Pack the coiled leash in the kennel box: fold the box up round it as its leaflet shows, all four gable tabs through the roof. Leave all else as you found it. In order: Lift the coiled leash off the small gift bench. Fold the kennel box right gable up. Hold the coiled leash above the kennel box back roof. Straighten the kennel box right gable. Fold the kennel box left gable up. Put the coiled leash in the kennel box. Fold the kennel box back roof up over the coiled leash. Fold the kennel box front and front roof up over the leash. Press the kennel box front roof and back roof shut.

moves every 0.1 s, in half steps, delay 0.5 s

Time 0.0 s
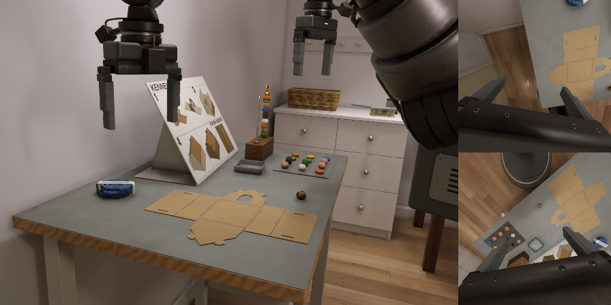C515 R552511480500600500428500430110e620432484 L466531405500600500572500570110e504444355

hold
B500500506
B500500521
L499500498 B500500540
R498500494 L500500494 B500500555
B500500561
L500500496 B500500557
B500500544
B500500524
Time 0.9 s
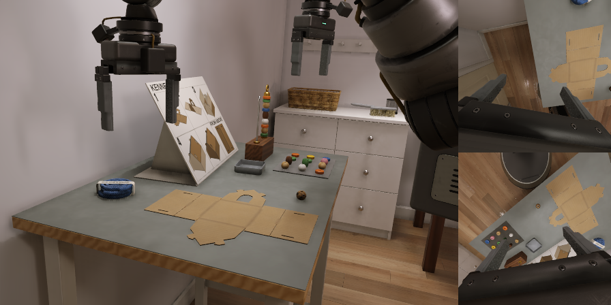C515 R549511478500600500431500428110e619432484 L466530400500600500569500572110e505444352

L500498506
R502500506 L500500506
L500500504
hold
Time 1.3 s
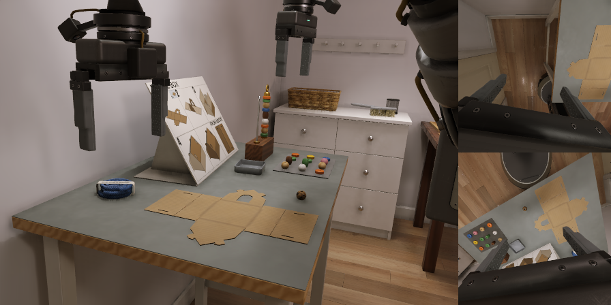C515 R537511462500600500443500418110e604432481 L467531372500600500557500582110e514444332

hold
hold
hold
hold
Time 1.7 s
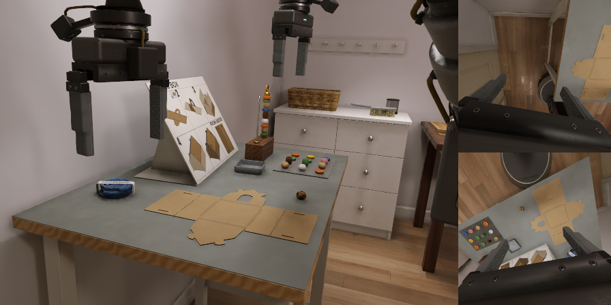C515 R535511461500600500446500416110e601432479 L468531368500600500554500584110e517444328

hold
L498498494
L495494487503498501500
L491488478506496504500
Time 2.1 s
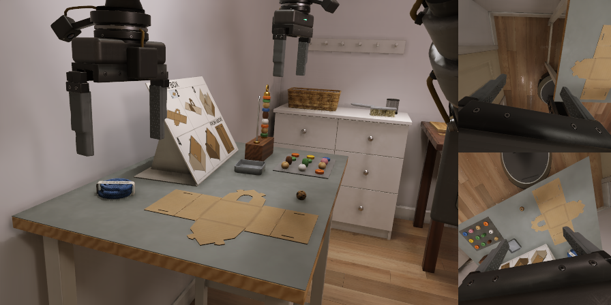C515 R535511461500600500446500416110e601432480 L468531368500600500555500584110e516444328

L488486468510496505500
L483482457513494506500
L482482449513494506500e522508446
L479482442516492507500e526508440
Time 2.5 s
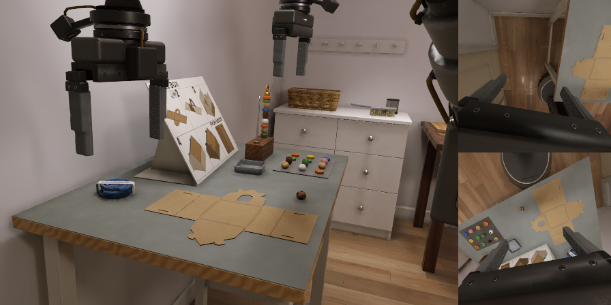C515 R535511461500600500446500416110e601432480 L468530367500600500554500584110e517444327

L481484435517492506500
L480488428520492507500
L481494424523494508500
L483502423525494509500e532544412
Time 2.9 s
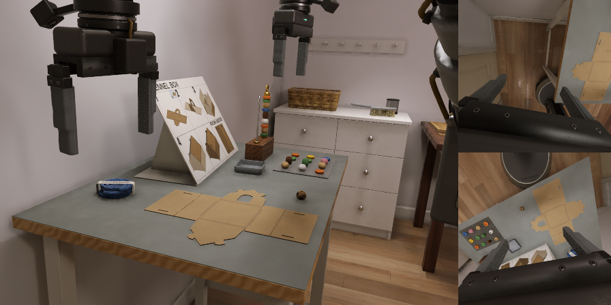C515 R535511461500600500446500416110e601432480 L464527360496600508551495586110e520445317

L485510424527494509500e532554412
L487520430529494508500e529566415
L487532439531498507500e523580418
L487546449532500509500
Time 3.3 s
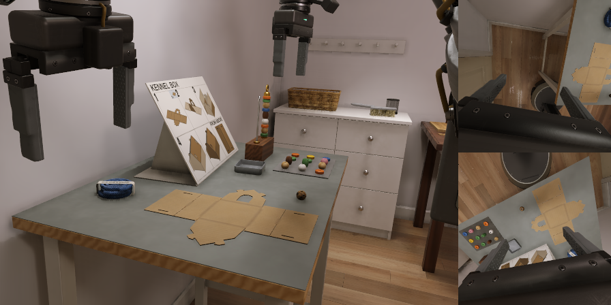C515 R535511461500600500446500416110e601432480 L461525348492598519548487587110e524448307

L486556465532502509500
L484564482532506509500
L482568503532510509500e490614459
L481572527532514509500e479618474
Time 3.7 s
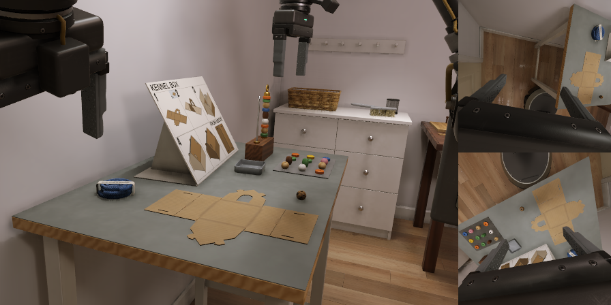C515 R535511461500600500446500416110e601432480 L458527334485592537546473585110e530459289

L477574552532518511500e470618488
L475570574530520512500e460614503
L474560598529524514500e450606522
L475548622526528518500e441600536
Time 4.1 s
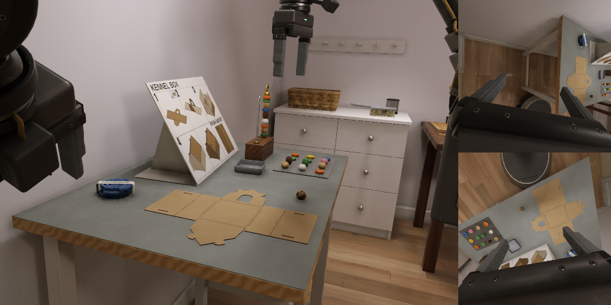C515 R535511461500600500446500416110e601432480 L454540328482578560551456574110e531484274

L476536636523530519500e433588554
L477518653521532522500e426566568
L482508662518534523500e422548580
L483498659513528521500e424534586
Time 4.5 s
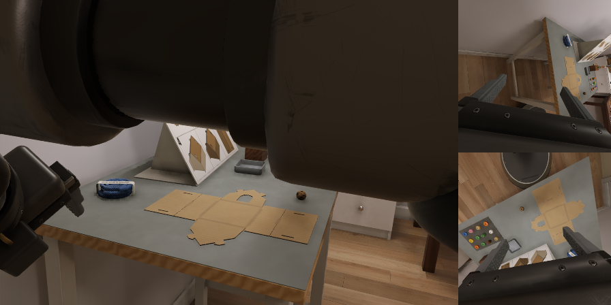C515 R535510461500600500446500416110e601432480 L450552338485564575562447558110e527501273

L478498651505518513500e428516591
L472502642498510507500e432500595
L469502633492506507500e437484598
L468498626487506511500e443472602
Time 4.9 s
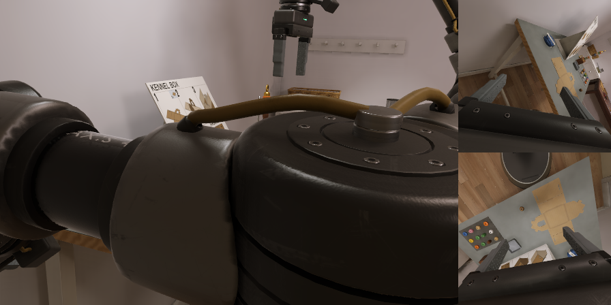C515 R535511461500600500446500416110e601432480 L446559366495550587579449534110e513519283

L470490619483504517500e450456597
L469480611482504520500e462448599
L473474601481504523500e468442594
L485476592478508521500e473440595
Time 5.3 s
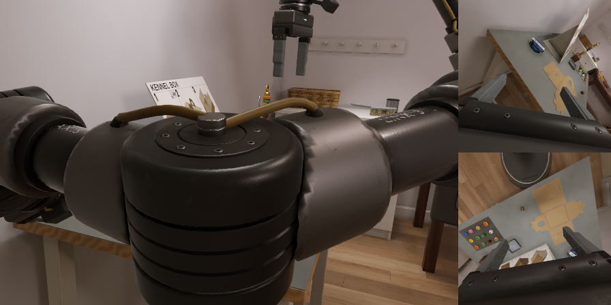C515 R535511461500600500446500416110e601432480 L442559395502547588587455522110e499523301

L505482584476514520500e483438593
L520488574473518519500e490440588
L524490561474518517500e496446581
L522488550476516516500e501446573
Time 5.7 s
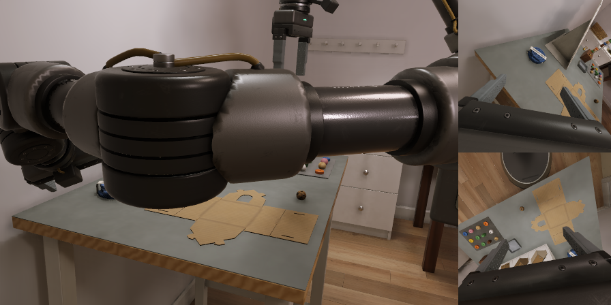C515 R535511461500600500446500416110e601432480 L435556421499558582593470522110e487512326

L517486536478514515500e505448561
L513486527479512513500
L508486520483510511500
L506486515488506509500
